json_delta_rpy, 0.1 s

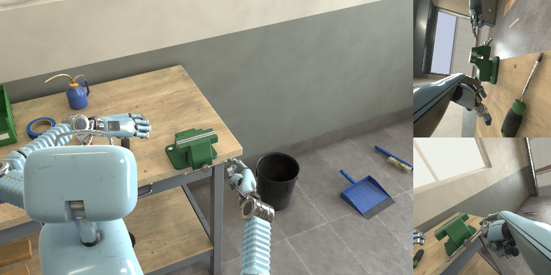R 479 330 87, -60 65 -46, 76 65 -8, 0, tips 34 119 86, 32 167 127, 6 63 69, -10 58 63, -22 57 56. L 271 658 86, 19 62 -76, -96 29 0, 50, tips 16 -56 128, 25 -123 127, 6 -123 127, -11 -124 122, -28 -126 106. Camera 43 -554 1116, 30 69 -66, 92 -40 -1

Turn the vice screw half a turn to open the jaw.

{"right": {"position": {"x": 0.1, "y": -0.2, "z": 0.0}}, "left": {"position": {"x": -8.5, "y": 5.4, "z": -8.4}, "rotation": {"roll": 0.9, "pitch": -0.4, "yaw": 0.2}}}
